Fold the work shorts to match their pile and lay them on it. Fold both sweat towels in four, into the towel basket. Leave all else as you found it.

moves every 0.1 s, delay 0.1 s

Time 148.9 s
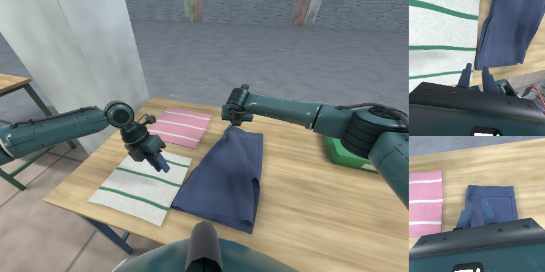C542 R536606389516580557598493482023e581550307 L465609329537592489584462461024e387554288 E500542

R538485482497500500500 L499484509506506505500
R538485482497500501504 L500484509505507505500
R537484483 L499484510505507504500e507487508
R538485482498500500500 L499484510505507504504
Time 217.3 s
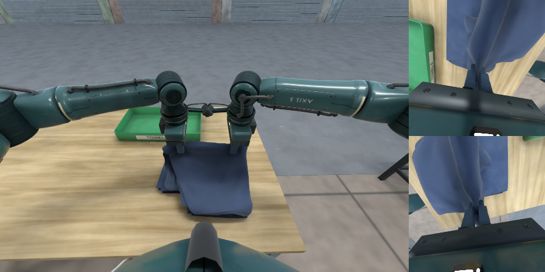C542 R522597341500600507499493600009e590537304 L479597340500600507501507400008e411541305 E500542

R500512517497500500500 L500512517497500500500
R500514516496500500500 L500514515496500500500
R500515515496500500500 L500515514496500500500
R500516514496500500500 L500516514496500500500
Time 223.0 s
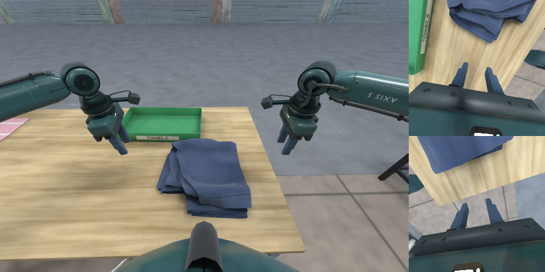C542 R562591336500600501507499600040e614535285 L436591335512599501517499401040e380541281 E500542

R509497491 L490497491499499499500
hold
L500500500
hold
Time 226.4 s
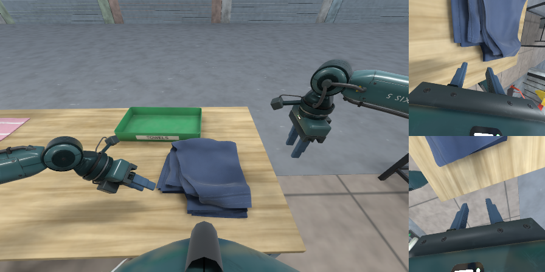C542 R565590333500600500508500600040e618535280 L458609312559580511580444477043e369548260 E500542

L517510494494488491500
L517510494494488491500
L517510495494488491500
L517510495494488491500
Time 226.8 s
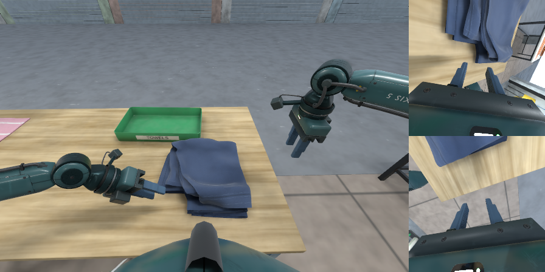C542 R565590333500600500508500600040e618535280 L465614309566573516574433496043e369552260 E500542

L517511494493487491500
L516510495494488492500
L513507496495490493500
L509505497497493495500
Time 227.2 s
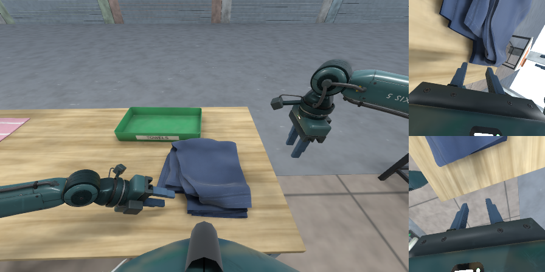C542 R565590333500600500508500600040e618535280 L472618307572566522565425515043e371556262 E500542

L505503498498496497500
hold
hold
R496501502501502500500 L499500501503502500500
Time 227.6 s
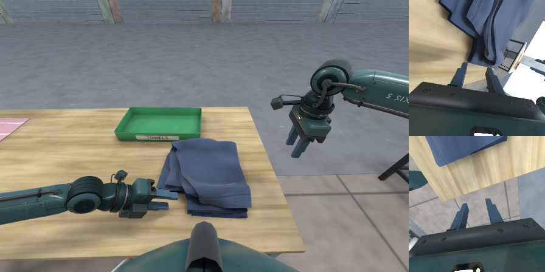C542 R565590333500600500508500600040e618535280 L474619307573564524561423521043e371558262 E500542

R491502505501505500506 L498499502505505501497
R484503509501508501500 L496499504508508501500
R480504512501510502507 L495498505510510501500
R478505512502511502500e487499515 L495498504511511502497
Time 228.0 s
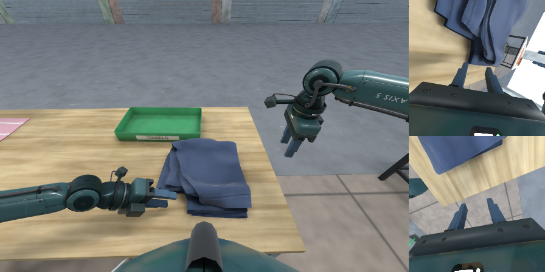C542 R560591335499600501516499599049e616535283 L473618308574563523563423508040e371557262 E500542

R478505512502511501504e486497515 L495498504512511502494
R478505512502511502500 L495498504512511501500
R478504512502511502504 L495498504512511501496
R478504512502511502500 L495498504512511502500
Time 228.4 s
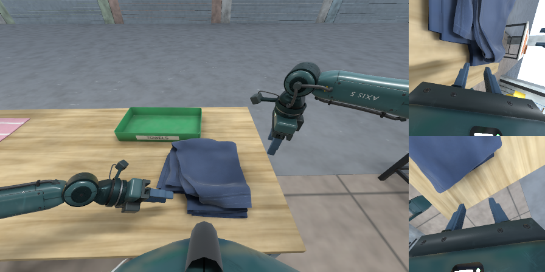C542 R551593341497600504532497595057e610535289 L471618310577560521564424485030e371556261 E500542

R478505512501511501504 L495499504511511502497
R478505513501511501500 L495498504511511502500
R479504512502510502500 L495498505511510501500
R487502507502506501500 L497499502507507501500
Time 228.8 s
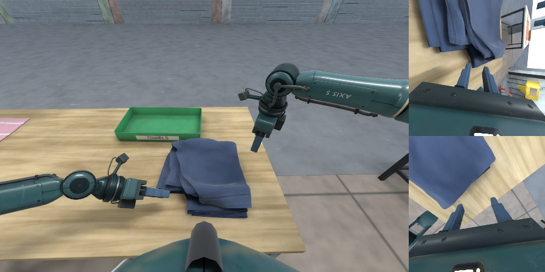C542 R541595346496600506547496588061e603536296 L469617311578559519561430463027e370556260 E500542

hold
R500500500500501500500
hold
hold
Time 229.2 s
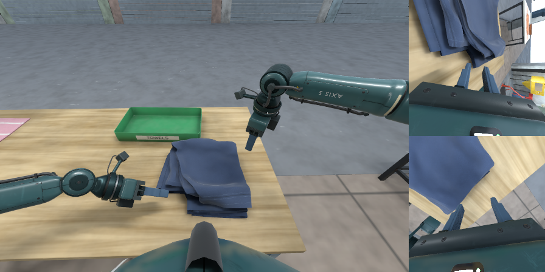C542 R539595347496600507551496586061e601536297 L468617312579559518560432458027e370556260 E500542

R497501502500502501500 L501501500503502499500
R493503504500504501503 L501501501506504499505
R487505506501507501500 L501502501508506499500
R484507507501509501500 L501502502510508499507
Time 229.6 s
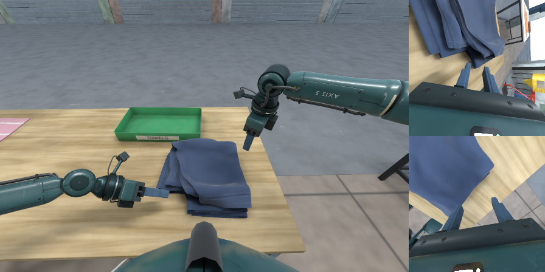C542 R537596348495600508554496584064e600536298 L468617312580557518558434452032e370557259 E500542

R482507507500510502500 L502502501512509499500e502505501
R482507507500510502504 L502502501512509499503
R482506508501510502500 L501502501512509498500
R482507508501510502500 L501503501512509498504
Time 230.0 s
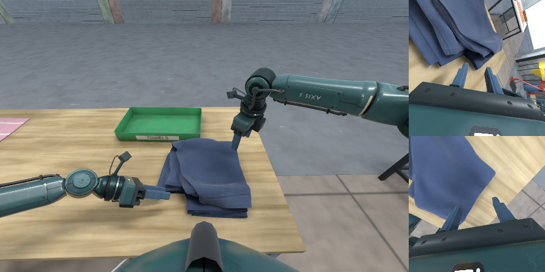C542 R530599351494599509566497575068e594538302 L469618312583553516549443434038e371559259 E500542

R483507508501510502500 L501503502513509499500
R483507508501511502503 L502502502513509499503
R482506508501511502500 L502502501512509499500
R482506508501510502500 L501502501512509498503
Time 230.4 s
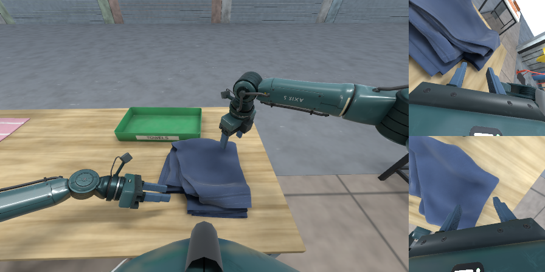C542 R522602355493599511577498564071e588540305 L470619313587548514538456419045e372564258 E500542

R482507508501510502500 L501502501512510498500
R483507508501510502504 L502503501512510499503
R483506508501510502500 L502503501512509499500
R483506508501510502500 L501503501512509499504e503506502
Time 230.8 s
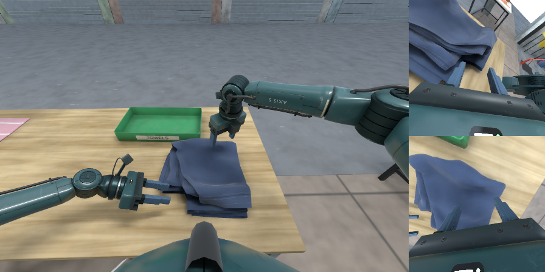C542 R515605358492599514586500552075e581542308 L470620313589544510525470408051e373568258 E500542

R482507508500510502500 L501502500512509499500
R483507508500510502503 L501502501512509498503
R483507508501510502500 L502503501512509498500
R483509508501510502500 L503505501512509499500
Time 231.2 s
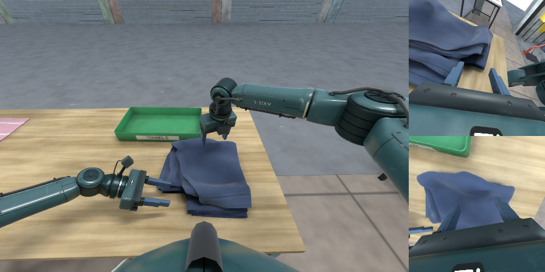C542 R508607362491598515592502538078e573544310 L471621314591540505511487401058e375571259 E500542

R485514507501508502500 L506507500510507499500
R487519506501506501500 L509510500507505499500
R491521504501504501500 L511511500504503500500
R494519502 L512511500501501500503
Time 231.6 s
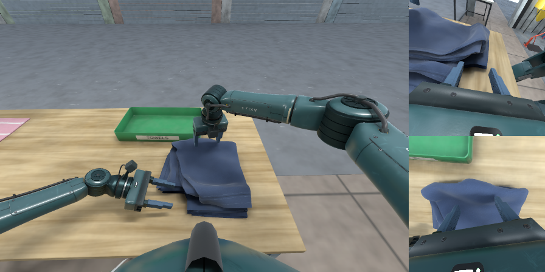C542 R502614364491598517596504528078e566547311 L474624314592539501502500400058e377575260 E500542

R498512501 L508508500
hold
hold
hold
hold
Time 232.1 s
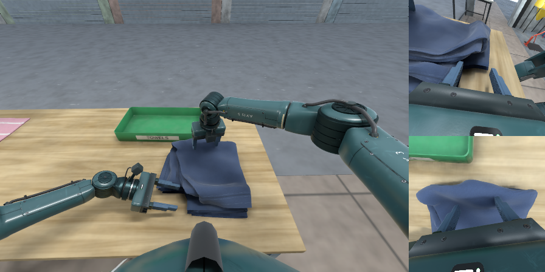C542 R501618365491598518596504527078e564550311 L476627314592539501501500400061e380578262 E500542

hold
R500502500
R500504500
R500506500
R500506500
R500506500
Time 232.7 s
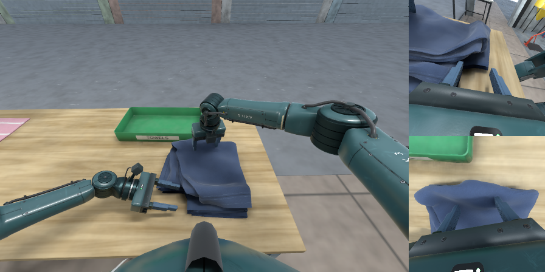C542 R501620365491598518596504527078e564551311 L476627314592539501501500400061e380578262 E500542

R500506500
R500505501
R500506501
R500506500499500500500
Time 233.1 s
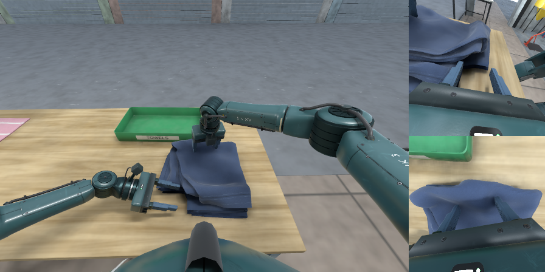C542 R501622365491598518596504527078e564552311 L476627314592539501501500400061e379578262 E500542

R500506500
R500506500
R500506500
R500506500
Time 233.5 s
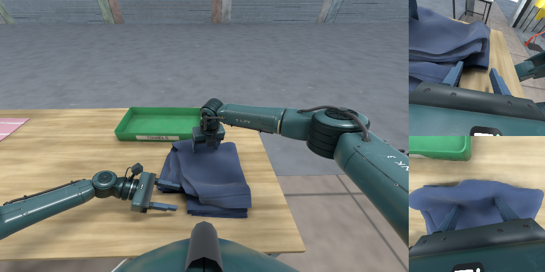C542 R501625365491598517596504527078e563554310 L476627314592539501501500400061e380578262 E500542

R500507500
R500499500
hold
hold
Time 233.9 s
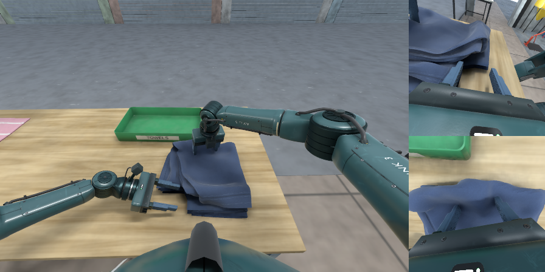C542 R501626365491598517596504527078e562554310 L476627314592539501501500400061e380578262 E500542

hold
hold
hold
L502499501500500503500
L503498502500500507500
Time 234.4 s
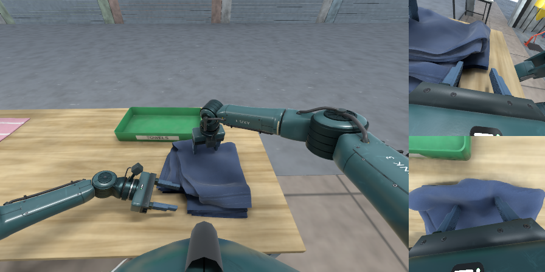C542 R501625365491598517596504527078e563554310 L476627314592539501501500400061e380578262 E500542

L505497503500501510500
R500501500501500500500 L507496503500501512500
L511497502500500509500
L514499501
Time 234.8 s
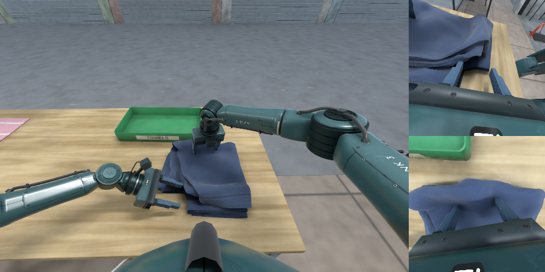C542 R501625365491598518596504527078e563554310 L479625315585552500501500400061e380574267 E500542

L515500500
L515500500
L516500501
L516500500
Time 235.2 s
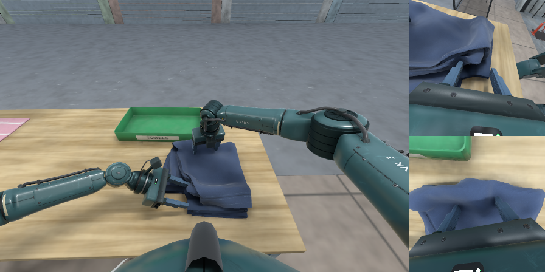C542 R501625365491598518596504527078e563554310 L485625315585553501501500400061e382574271 E500542

L516501500
L516501500
L516500500e509501511
L515500500e508500510
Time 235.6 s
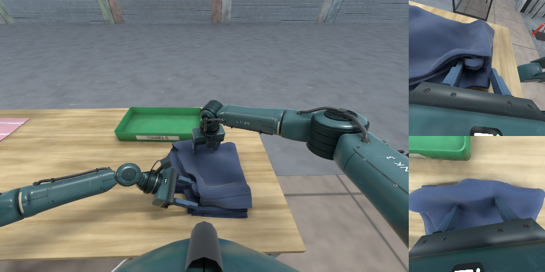C542 R501625365491598518596504527078e563554310 L492626315585553501501500400061e386576274 E500542

L512500500e507501508
L509501500e505501505
L505500500
hold
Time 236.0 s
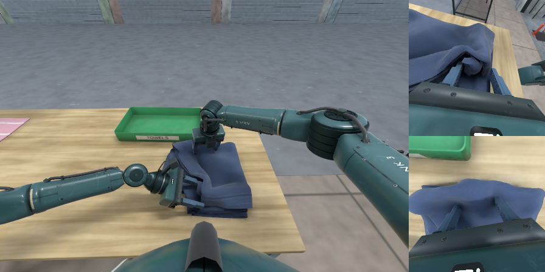C542 R501625365491598518596504527078e563554310 L497626315585553501501500400061e389576278 E500542

R500501500 L500500500500500500497
L500500500500500500496
L500500500500500500509
hold
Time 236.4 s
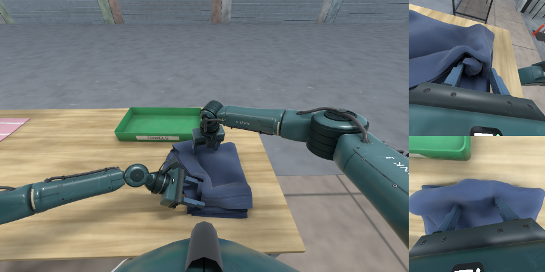C542 R501626365491598518596504527078e563554310 L497626316585553501501500400057e389576278 E500542

hold
hold
L503502498500501500492
L505503497500501500490
L506503496500501499490
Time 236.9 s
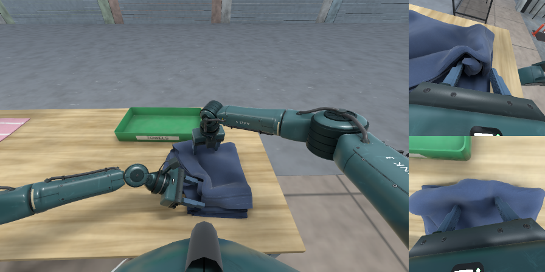C542 R501626365491598518596504527078e563554310 L497626315585553501501500400060e389577278 E500542

L504502496500500499490
L503501496500500500500
L501501495500500500490
L501500495
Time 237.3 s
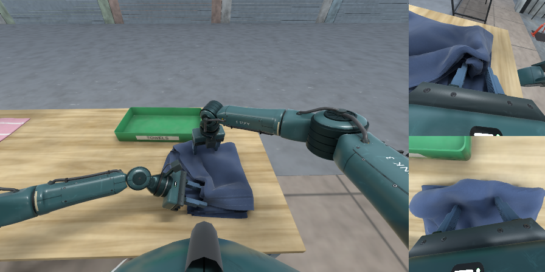C542 R501626365491598518596504527078e563554310 L499627314585553501501500400041e390578278 E500542

L500500495500501500494
L500500496
L500500496500500500492
L500500496
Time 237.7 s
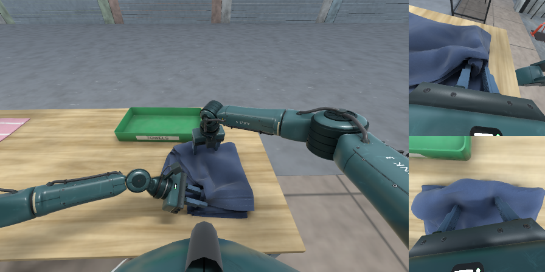C542 R501626365491598518596504527078e563554310 L499627312585553500500500400027e389577278 E500542

L500500496500500500493
L500500496
L500500495500500500494
L500500496
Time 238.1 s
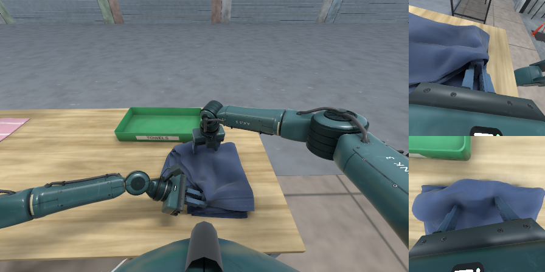C542 R501626365491598518596504527078e563554310 L499627311585552501501500400014e389577277 E500542

L500501496499501501495
L500501497499501501495
hold
hold
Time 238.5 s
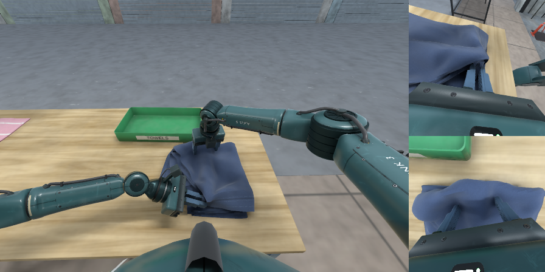C542 R501626365491598518596504527078e563554310 L499627310585553501501500400009e388577277 E500542

L500501498497499500500
L498500498494497500500
L496499499490494501500
L495498500488493501500
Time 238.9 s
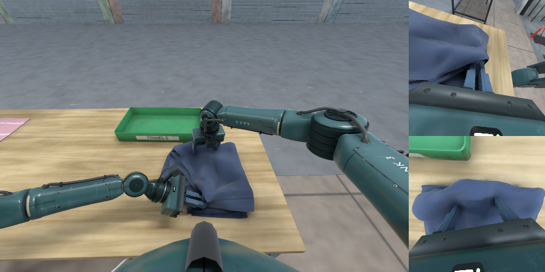C542 R501626365491598518596504527078e563554310 L498626309585553501504495400008e388577277 E500542

L495497501487492501500
L495497501487492501500
L494497501487492501500
L494497501486492501500e496491503
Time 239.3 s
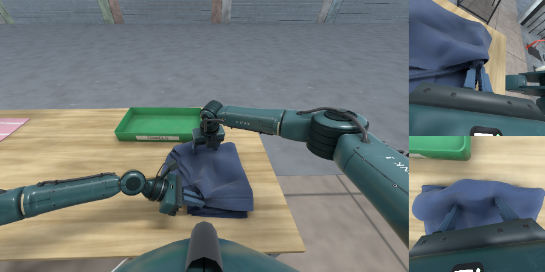C542 R501626365491598518596504527078e563554310 L496625310584554501516477404008e387575277 E500542

L495496501487492501500e497491503
L495497502487491501500
L495498501487491501500
L496499501487491500500
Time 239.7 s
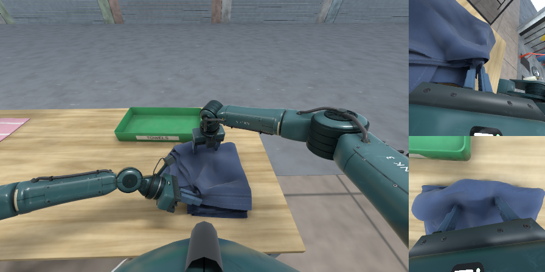C542 R501625365491598518596504527078e563554310 L494624310583556501528459413008e385571277 E500542

L496499501487491500500
L496500501488491500500
L496501500488491500500
L496501500488491500500
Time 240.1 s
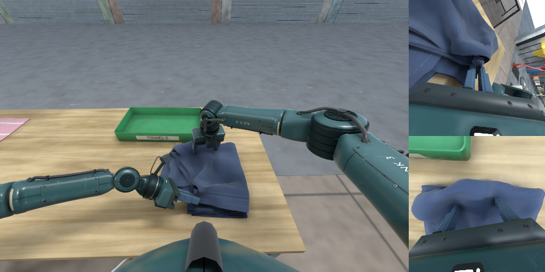C542 R501626365491598518596504527078e563554310 L492624310583556501539445426008e384570277 E500542

L496501501487491500500
L496500501487491500500
L496501501487491500500
L497501501487491500500
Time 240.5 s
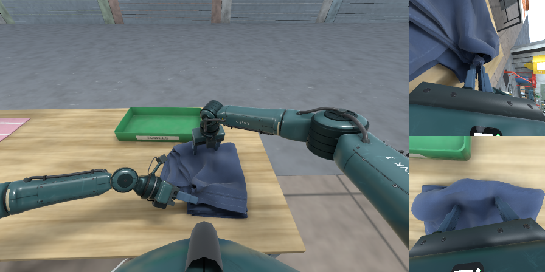C542 R501626365491598518596504527078e563554310 L491624311583556502547433443008e383569276 E500542

L497501501487491500500
L496500500488491500500e498494501
L496501500488491500500
L496501500487491500500
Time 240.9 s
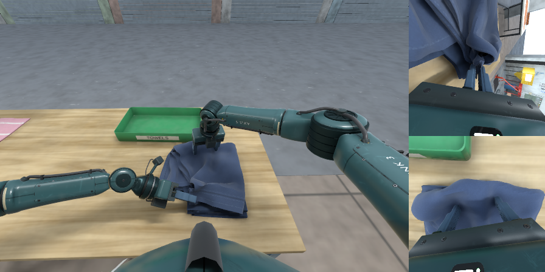C542 R501626365491598518596504527078e563554310 L490624311582556503553424463008e383568276 E500542

L496501500487491500500
L495501500488491500500
L496501500490493500500
L498500501492495500500
